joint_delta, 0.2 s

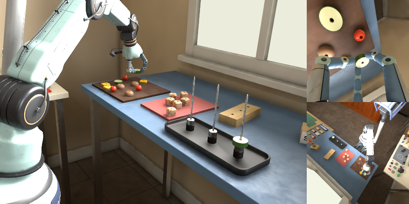R joints -56 36 69 -14 46 8, 395 571 63, 23 31 -92, 56 73 38, 34, tips 0 -16 133, 26 14 147, -25 15 147. Torso joints 144. Base. Camera 108 -740 405, 26 90 -35, 96 -27 3

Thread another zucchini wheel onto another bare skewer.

R525428589495483509485t500500500i493499498m507499498 B500500500
